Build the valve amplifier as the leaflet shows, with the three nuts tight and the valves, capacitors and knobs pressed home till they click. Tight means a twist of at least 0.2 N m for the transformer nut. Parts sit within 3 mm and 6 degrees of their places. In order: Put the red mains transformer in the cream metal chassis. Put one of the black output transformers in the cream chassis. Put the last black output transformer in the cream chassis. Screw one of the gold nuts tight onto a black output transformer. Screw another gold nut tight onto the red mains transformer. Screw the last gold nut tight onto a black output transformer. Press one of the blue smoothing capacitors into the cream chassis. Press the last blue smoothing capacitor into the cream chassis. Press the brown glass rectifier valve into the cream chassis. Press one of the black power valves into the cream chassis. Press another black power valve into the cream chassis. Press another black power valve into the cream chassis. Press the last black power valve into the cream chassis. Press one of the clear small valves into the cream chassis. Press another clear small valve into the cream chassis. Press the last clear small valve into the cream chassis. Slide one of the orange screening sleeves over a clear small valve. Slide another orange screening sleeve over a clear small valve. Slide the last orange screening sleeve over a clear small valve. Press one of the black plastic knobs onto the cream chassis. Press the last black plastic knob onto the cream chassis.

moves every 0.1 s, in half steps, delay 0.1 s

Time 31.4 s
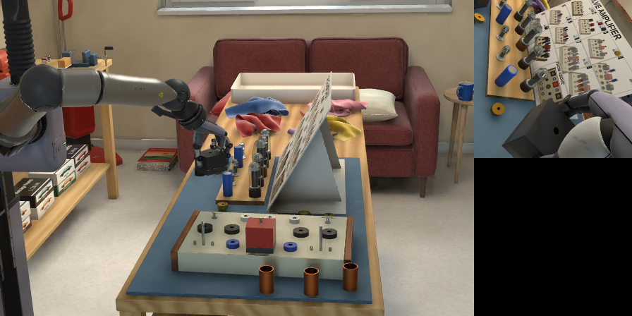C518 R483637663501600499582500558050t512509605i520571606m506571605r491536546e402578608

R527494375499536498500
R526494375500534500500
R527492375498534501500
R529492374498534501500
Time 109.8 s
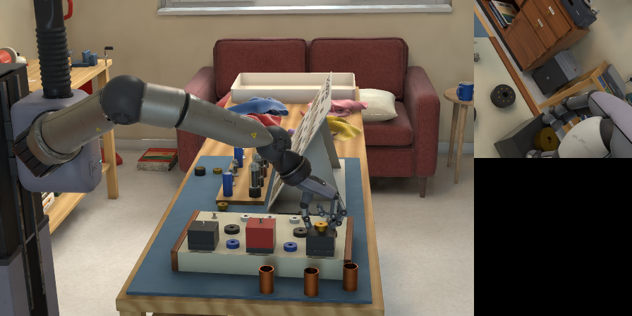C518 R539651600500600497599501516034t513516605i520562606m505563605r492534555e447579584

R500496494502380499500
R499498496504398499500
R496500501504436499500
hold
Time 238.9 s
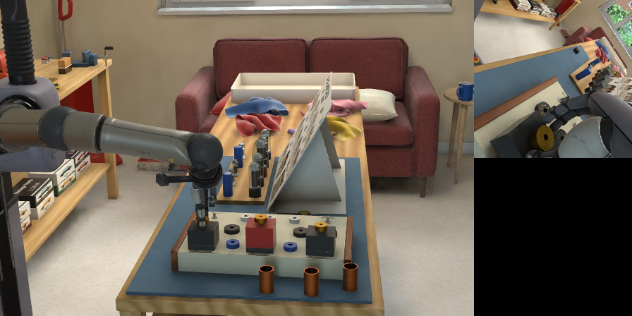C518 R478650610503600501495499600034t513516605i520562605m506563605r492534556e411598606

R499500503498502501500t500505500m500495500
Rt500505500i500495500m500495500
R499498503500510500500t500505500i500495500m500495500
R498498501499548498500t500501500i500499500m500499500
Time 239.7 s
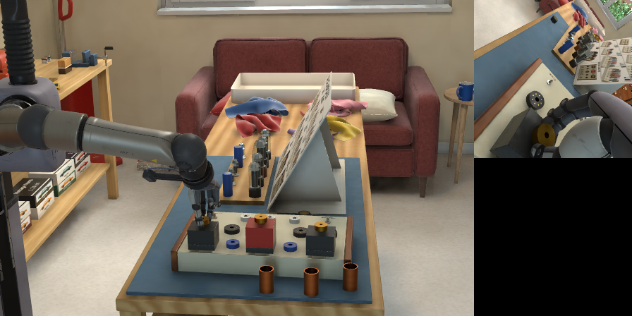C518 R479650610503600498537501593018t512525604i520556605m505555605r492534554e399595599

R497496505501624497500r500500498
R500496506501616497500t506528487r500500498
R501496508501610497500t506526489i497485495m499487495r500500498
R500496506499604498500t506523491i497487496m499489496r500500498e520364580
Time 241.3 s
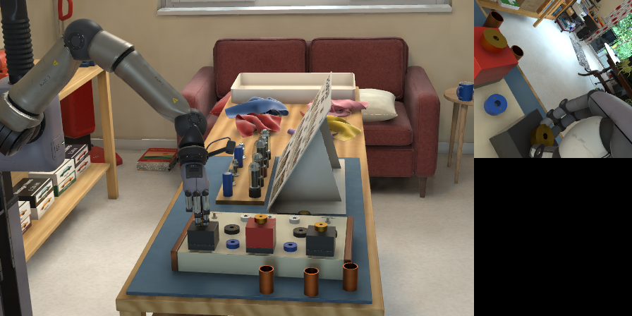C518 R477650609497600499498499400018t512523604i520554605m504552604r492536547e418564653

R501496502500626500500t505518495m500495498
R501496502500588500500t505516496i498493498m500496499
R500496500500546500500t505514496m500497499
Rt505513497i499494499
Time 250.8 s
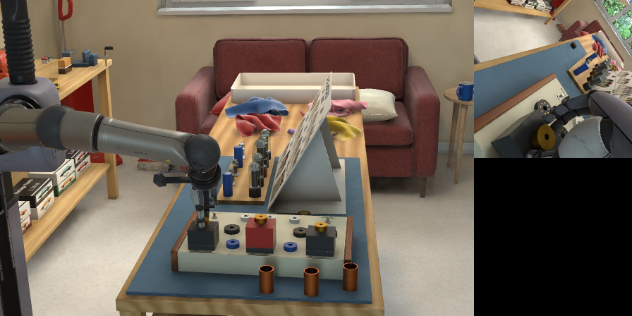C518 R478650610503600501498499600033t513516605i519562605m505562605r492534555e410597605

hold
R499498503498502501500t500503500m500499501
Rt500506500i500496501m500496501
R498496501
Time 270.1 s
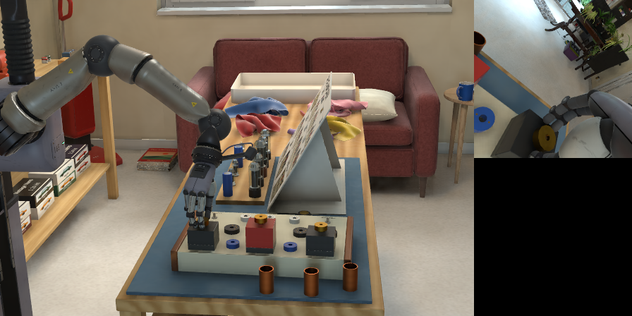C518 R477651609496600500463499407034t511516604i520563605m505563605r492533553e425572658

hold
R499496503498492501500
R499498503498464501500
R499498504500432500500
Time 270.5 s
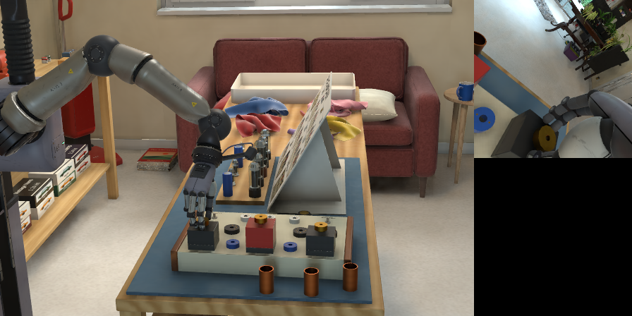C518 R477651609496600500464499407034t512516605i520563606m505562606r491534555e425572658

R497498505500410500500
R497496505500408500500e455448492
R497498503500434500500
hold
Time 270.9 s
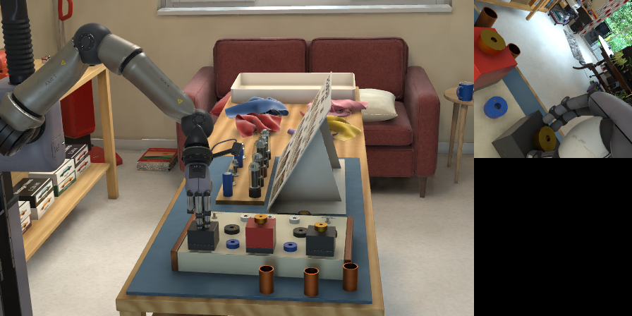C518 R478651609496600498508498400034t512516605i520563606m505562606r491534555e419564659

hold
hold
R499498503500500500500
Rt500505500i500494500m500495500
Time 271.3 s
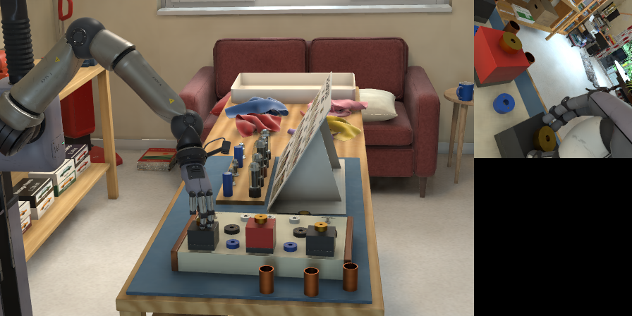C518 R478651609496600497523498403034t512516605i520563606m505562606r491534555e417562658

Rt500506500m500494500
R499498503500502500500t500506500i500493500m500494500
Rt500505500i500494500m500494500
R498498501500506500500t501506499i499496499m500497499
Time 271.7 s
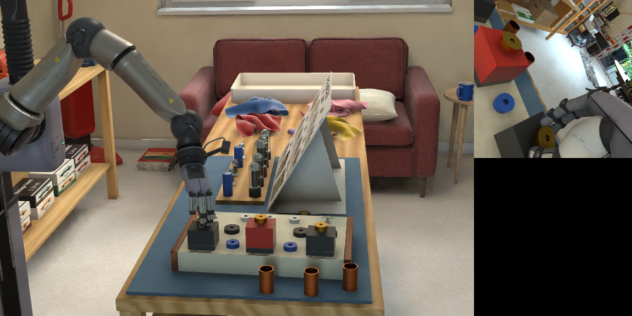C518 R478651609496600498522499403023t512521605i520556606m505557606r491534555e416562658

R498500501500524500500t502518494i499492497m500491496r500500498
R498500501500544500500t503528489i498487495m499487494
R501498502500556500500t503525490i498488496m499488495r500500498
R498498501500562500500t502524491i498488496m499487495r500500498
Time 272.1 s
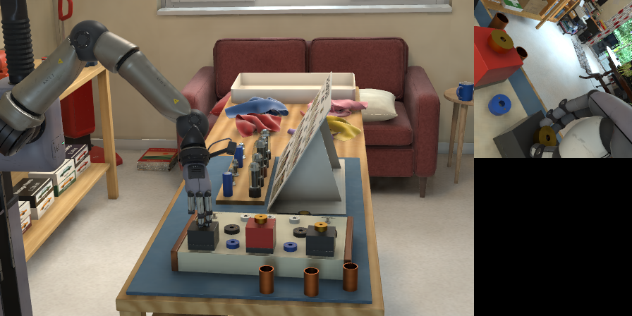C518 R478651609496600498506499400018t513524604i520553605m505555605r491534553e418564659

R496496501500562500500t503526490i498487496m500485494r500500498
R494496500500564500500t504524491i498489496m500485494r500500498
R494498502498564501500t506525490m499485493r500500498
R492498503500564500500i498491497m499486494r500500498
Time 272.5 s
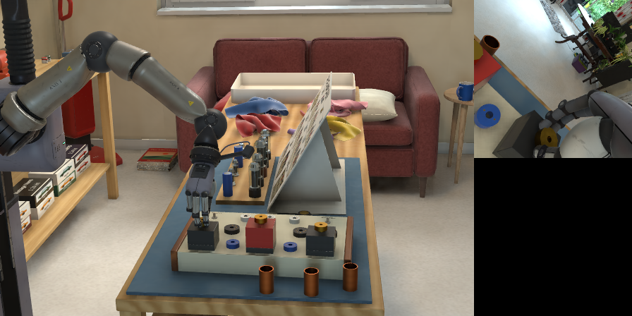C518 R478651609496600500470499405016t508524604i520550605m506556606r491534551e423570659

R491498503500564500500t509523491i499493497m499486494r500501498
R491498503500560500500t510521493i499495498m499487495r500501498
R491498503501544502500t512519494r500501498
Rt513518494i498497499m497487495
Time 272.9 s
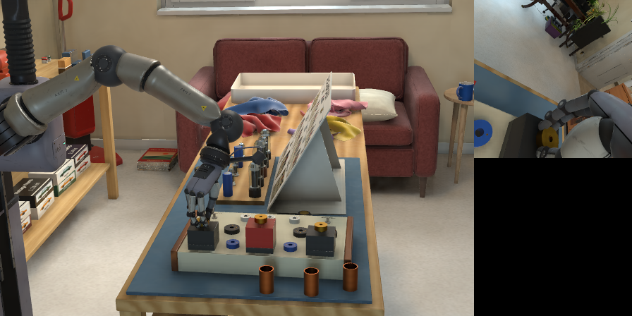C518 R478651609496600501439499421016t506525603i520549604m507558606r491535548e428577656

Rt514517495i498498499r500501499
hold
Rt514517495m498485494
Rt510514496i498495499m500489496
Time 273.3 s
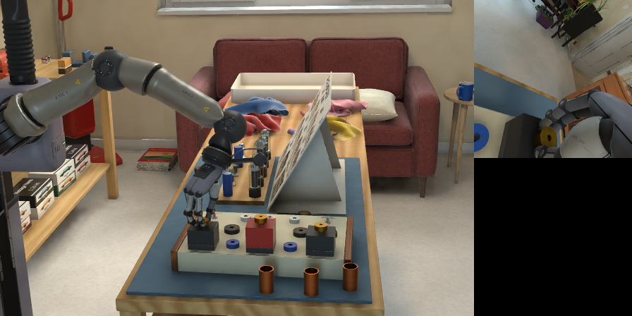C518 R478651609496600502434499425018t508524604i521552605m505557606r491536547e429579655

Rt503505499i499498499m500497499
Rt499499500i500500499m501501500
Rt500498500i500502500m500503500
Rt500497500i500503500m500504500
Rt501497500i499503500m500505500
Rt503489500i500512500m500509500r500499504
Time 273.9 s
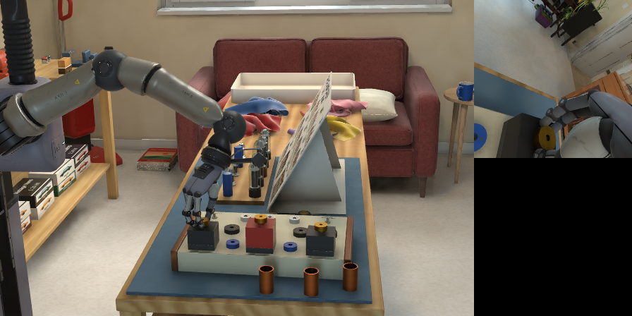C518 R477651609495600502433499425023t507521604i521555605m505560606r491536547e429579655

Rt504491500i499512500m500506499r500498505
R498498501t504494500i499508500r500498506
Rr500499504
Rr500500503
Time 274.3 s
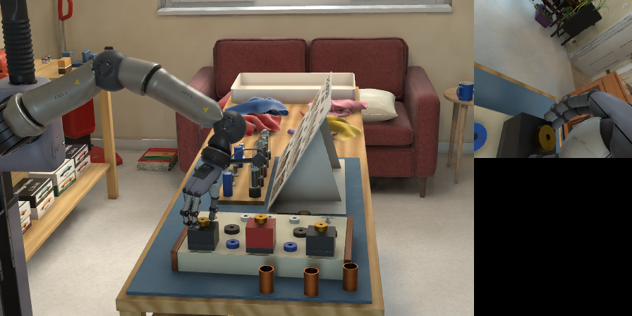C518 R477651609495600502433499425042t511512604i520566605m505567605r492534552e429580655

Rm500499500
R499496503
hold
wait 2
R496474506500496500500
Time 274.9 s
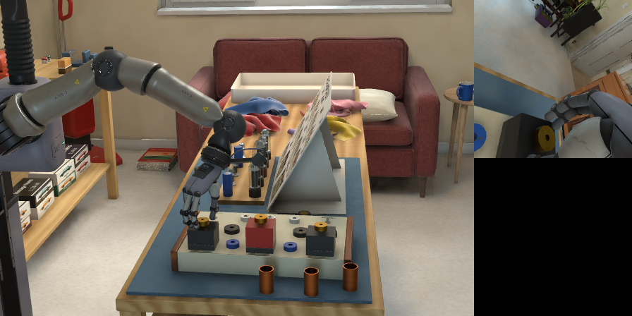C518 R477651609495600502433499425042t512512604i520567605m505566605r491534555e429579655

R492452515499490498500
R482446540499478498500e465440533
R471460564499466498500e452430552
R462476582500458500500e444428561
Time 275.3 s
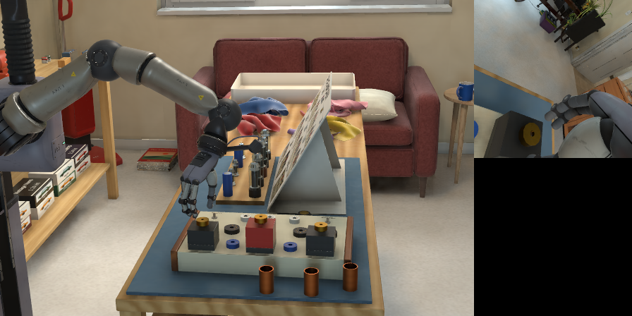C518 R475644613496600502439499420042t512512604i520567605m505566605r491534555e426574657

R458488590500456500500e439432552
R456494590500456500500e437436532
R458498588500456500500e437442515
R461498585500456500500e440450509
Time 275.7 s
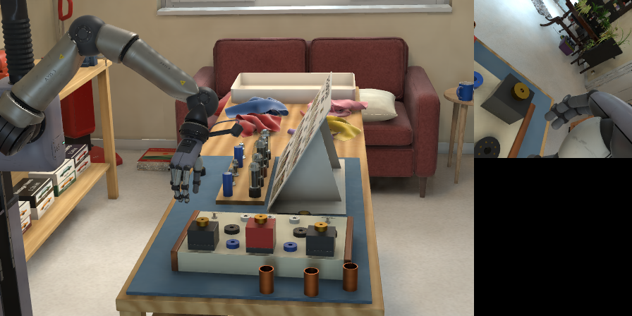C518 R469642627496600500462499407042t512512604i520567605m505566605r491534555e416562666

R465498577500460500500e447458505
R473498553500472500500e465474501
R486500528
hold
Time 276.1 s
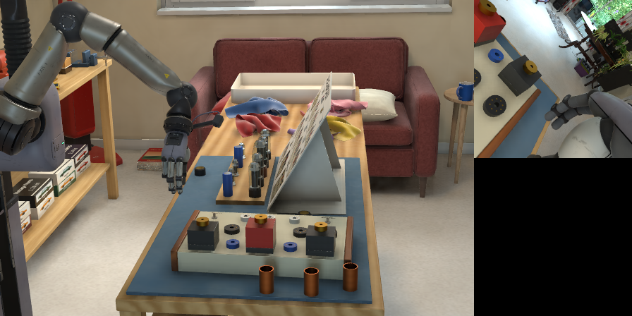C518 R463642639496600499483499401042t512512604i520567605m505566605r491534555e407554668

hold
hold
hold
B505505500
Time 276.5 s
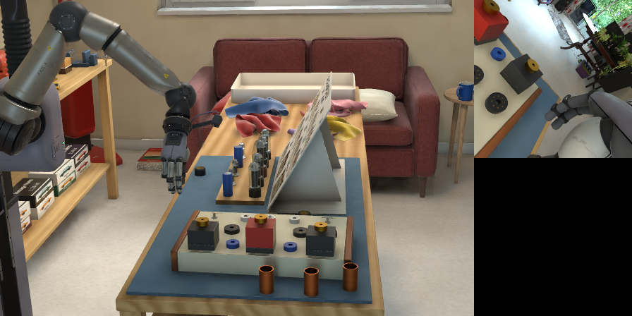C518 R463642639496600499484499401042t512512604i520567605m505566605r491534555e406554668

B515515500
B525526500
B533535499
B539541499
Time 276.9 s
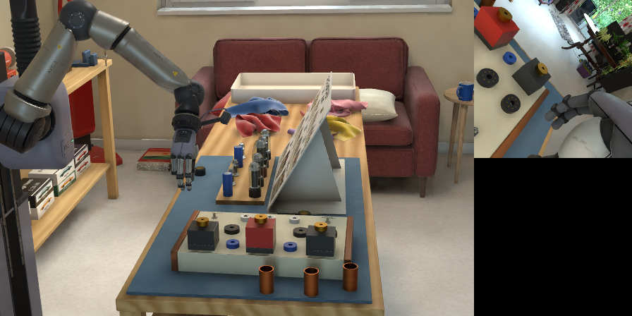C518 R470642645496600500484499401042t512512604i520567605m505566605r491534555e412554672

B543544499
B543544500
B540541500
R498498501 B535536500
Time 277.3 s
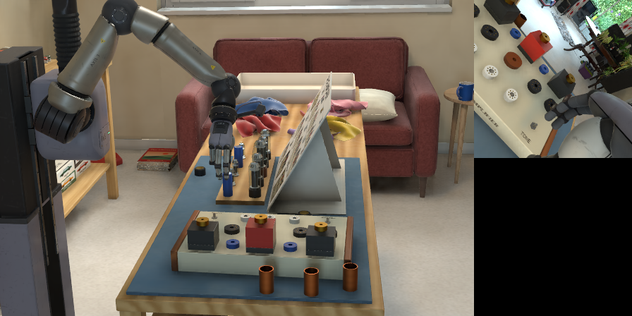C518 R491643661496600499484499401042t512512604i520567605m505566605r491534555e431554688

B527528499
B517518499
hold
hold
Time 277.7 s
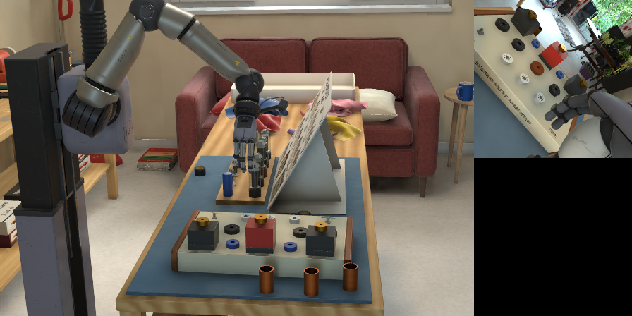C518 R503643671496600499483498401042t512512604i520567605m505566605r491534555e444554698

hold
hold
hold
hold
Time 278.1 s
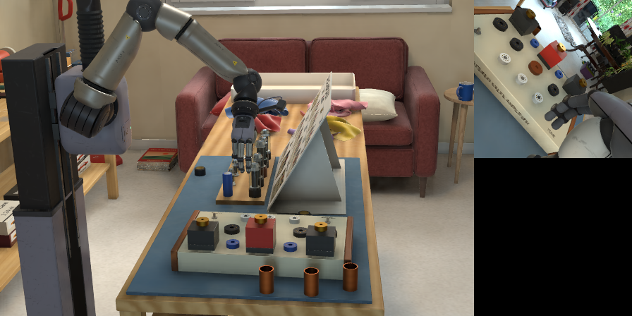C518 R501642670496600500483499401042t512512604i520567605m505566605r491534555e445554698

hold
hold
R487500530500486500500e484488495
R476500559500472500500e468480498
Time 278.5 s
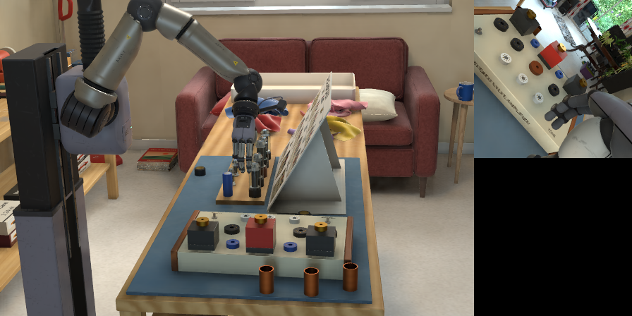C518 R501642670496600500484499401042t512512604i520567605m505566605r491534555e445554698

R462500582500460500500e456472494
R457498591500456500500e453474497
R457500592502454499500e457476491
R460504594502452499500e464482493
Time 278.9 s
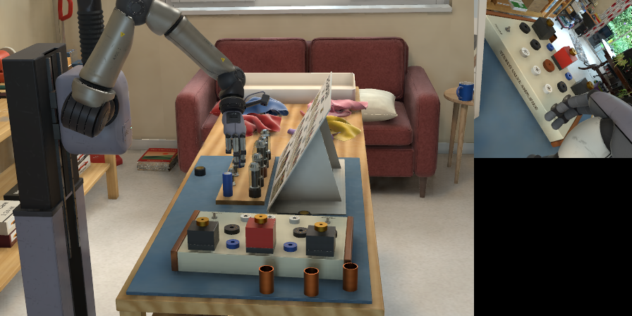C518 R496643683496600499507499400042t512512604i520567605m505566605r491534555e439550698

R461510591502452499500e477486487
R464518586502456499500e492494482
R472532562502468499500e513504483
R485544537503480501500e526512495
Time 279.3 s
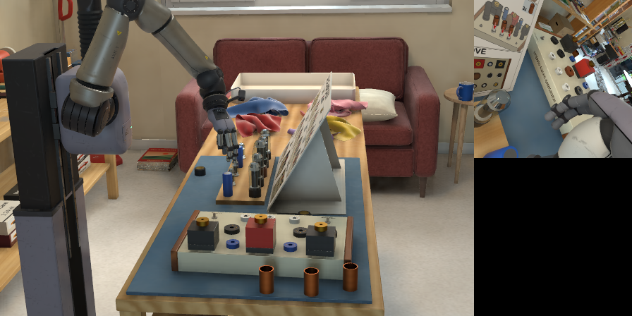C518 R489645698498600498534499406042t512512604i520567605m505566605r491534555e434548696

R494536515e524512502
R499520504
hold
hold
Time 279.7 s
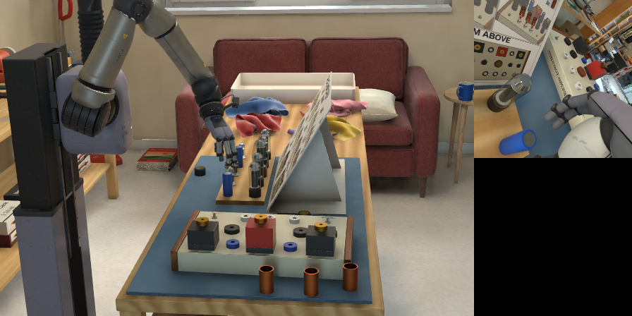C518 R488650701497600499539500408042t512512604i520567605m505566605r491534555e437549696

hold
R504522499
R505546496499498498500
R505566496
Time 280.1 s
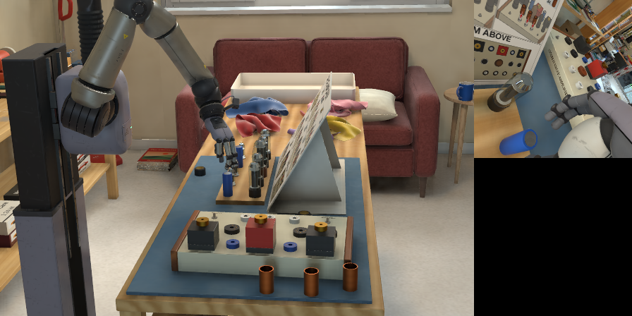C518 R488652701497600499539500408042t512512604i520567605m505566605r491534555e438550696

R504568499e546532523
R500552500e542528505
R500532500e532520489
hold
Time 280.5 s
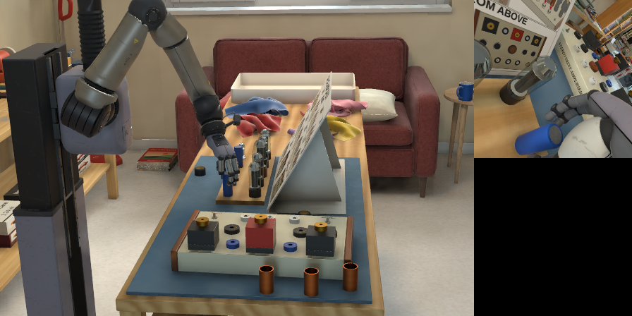C518 R489663701498600499540500408042t512512604i520567605m505566605r491534555e445555701

hold
R499500503
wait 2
Rt501504500i500496500m500496500
Rt501512500i500489500m500489500
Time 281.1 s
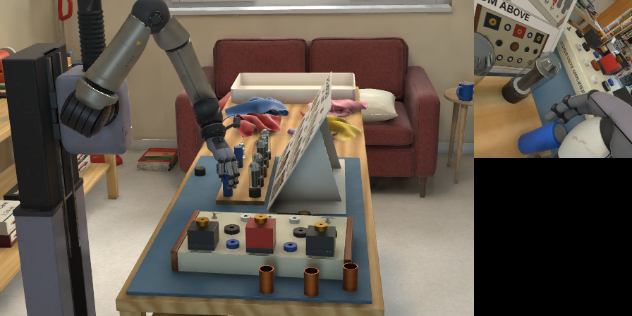C518 R489664701498600499540500408042t512512604i520567605m505566605r491534555e447556700

Ri500489500m500489500
Rt500505500i500496500m500496500
Rt500504499i500499500m500498499
Rt501511497i499496499m500495498r500500498
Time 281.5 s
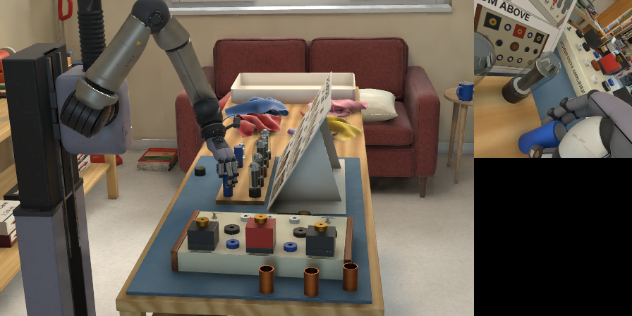C518 R489664701498600499540500408022t513522604i520556605m505556605r491534555e447556700

Rt502518495i499492498m500491497
Rt501513496m500493497r500500498
R498498501t501513496i499492498m500492497r500500498
R498490501t501514496r500500498
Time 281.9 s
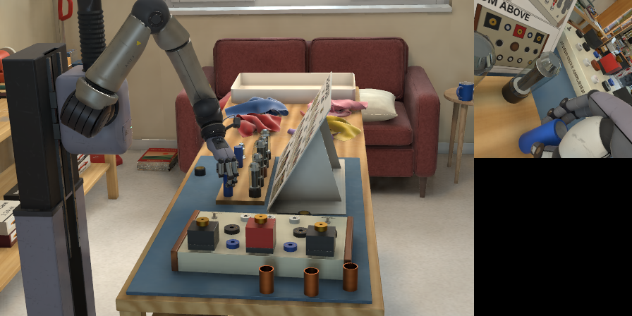C518 R489664701498600499540500408018t513525603i520556605m505555604r492534553e447556700

R498480501r500500498
R499464503r500500498
R499452503
R501460502r500501498
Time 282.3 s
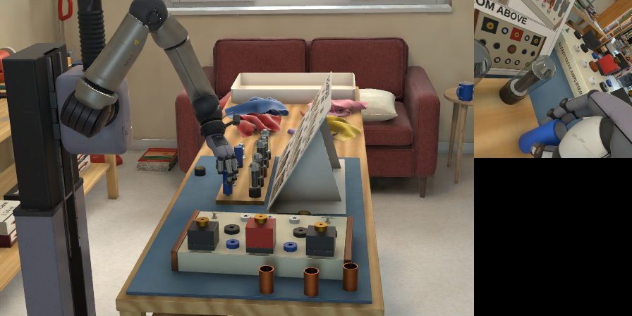C518 R489661701498600499540500408018t513525604i520555605m505555604r492534551e445554698

R500476500
hold
Rt500515495r500501498
hold
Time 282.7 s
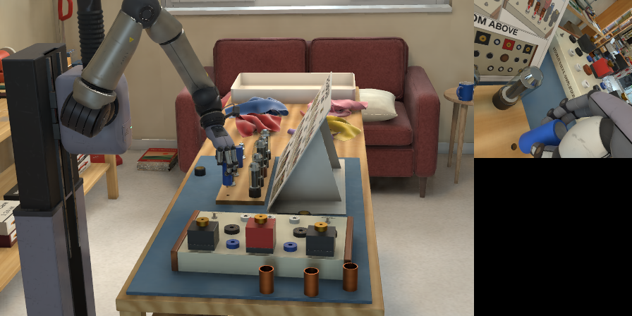C518 R489656701498600499540500408018t513525604i520555605m505555604r491535549e442552696

R499494498
R507468483e486490471
R513436464e467478446
R523416435e454474425
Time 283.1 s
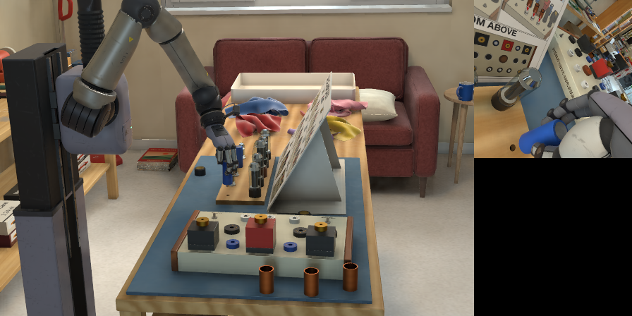C518 R489655700498600499540500408018t513525604i520555605m505555604r491536547e441551695

R526414413t501516495i499492498m500492497e448478420
R533424396e454488420
R538438386m500491497e466498423
R541456378497500499500e478506427
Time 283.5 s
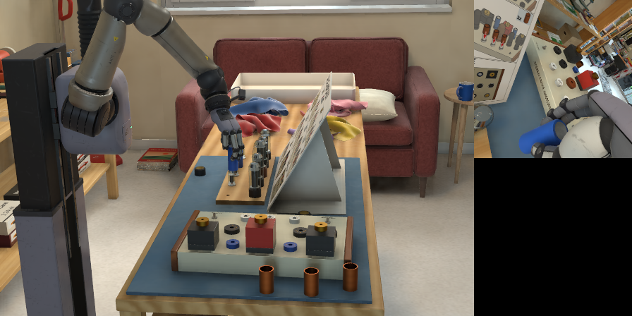C518 R494641687498600499540500408018t513525604i520555605m505555604r491536547e433548681

R542470374e488512432
R542484374e498518437
R543492371e505524439
R545498371499502498500e510528442
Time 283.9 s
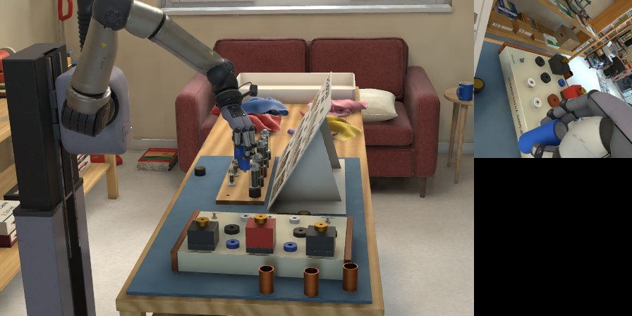C518 R501634665498600499540500408018t513525604i520555605m506555605r491536547e430549669

R544498369e512532443
R543498370e515534444
R541498370e516538446
R541500370e518542447
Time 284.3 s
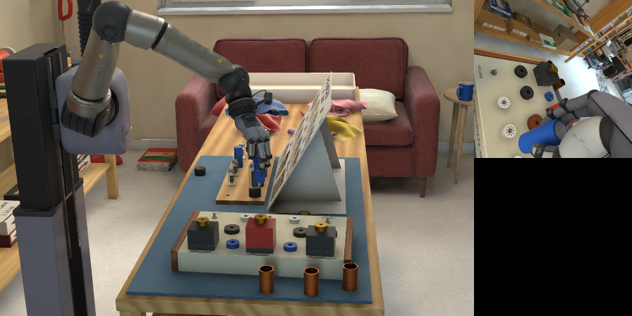C518 R509634642498600499539500408018t513525604i520555605m506555605r491536547e432555658

R541500370e523548450
R541500370e526552451
R538504375497500497500e530556456
R534526389
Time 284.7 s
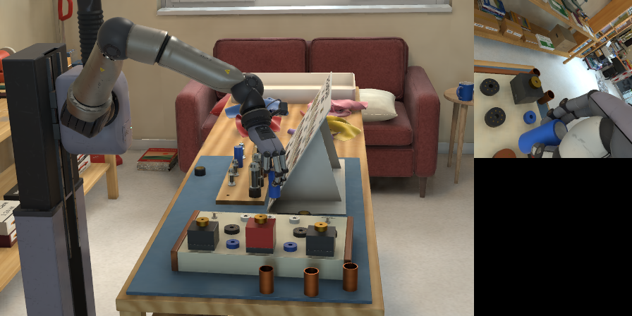C518 R516635619498600499539500408018t513525604i520555605m506555605r491536547e436563649

R529550410
R519564445
R511562475
R503540497
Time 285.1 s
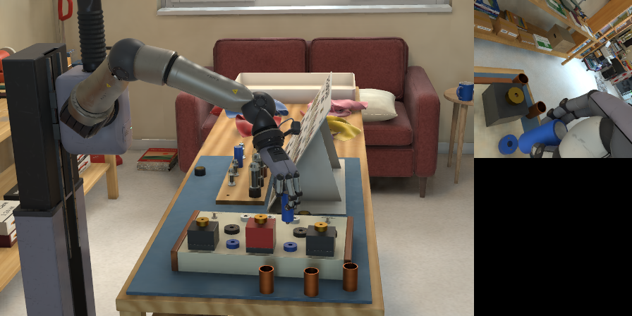C518 R521642602499600498539499408018t513525604i520555605m506555605r491536547e442573644

hold
R499502504t502517495
hold
hold
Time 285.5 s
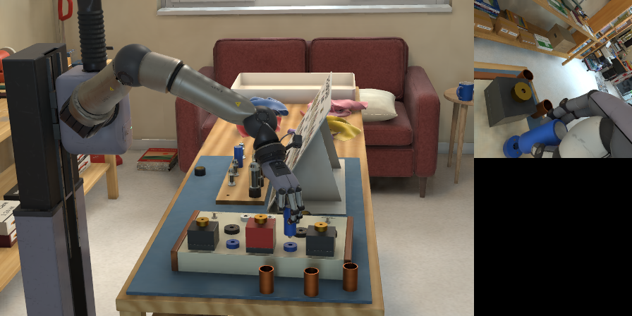C518 R522647601500600498539498408018t513525604i520555605m506555605r491536547e444575644

hold
hold
R499498504
hold
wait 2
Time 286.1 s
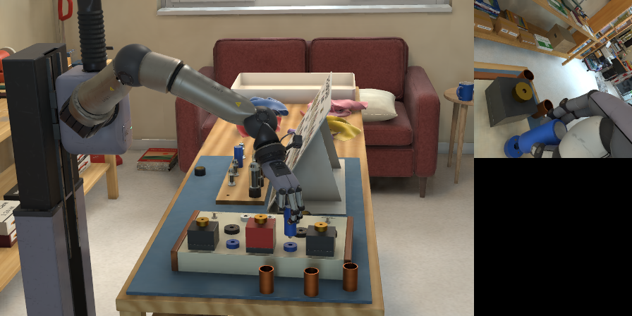C518 R522647601500600498539498408018t513525604i520555605m506555605r491536547e444575644

R499504503502500499500
R498510501504500499500
R496514501
R499514503
hold
